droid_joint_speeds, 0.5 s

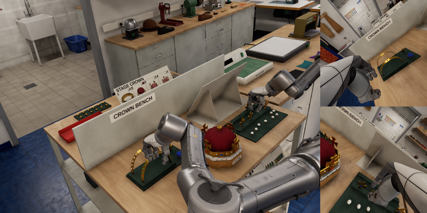R joints 74 75 -90 140 32 -70 98, 560 -222 1013, 7 1 -100, 100 -1 7, 6, tips 16 34 134, 17 66 136, 7 47 80, -11 43 71. L joints 45 98 -46 129 67 -57 56, 569 424 1101, 0 0 -100, -100 0 0, 34, tips 14 -26 134, 25 -75 135, 7 -75 135, -11 -76 131. Torso joints 755. Base. Camera -81 898 1797, 68 -53 -50, -66 -74 -11

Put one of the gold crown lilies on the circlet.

[-0.14, 0.41, -0.04, -0.33, 0.05, 0.67, -0.41, 0.94, 0.000, 0.000, 0.000, 0.000, 0.000, 0.000, 0.000, 0.000, 0.000, 0.000, 0.000, 0.000, 0.00, 0.00, 0.00, 0.00, 0.00, 0.00, 0.00, 0.67, 0.000, 0.000, 0.000, 0.000, 0.000, 0.000, 0.000, 0.000, 0.000, 0.000, 0.000, 0.000, -0.002, 0.000, 0.000, 0.000]
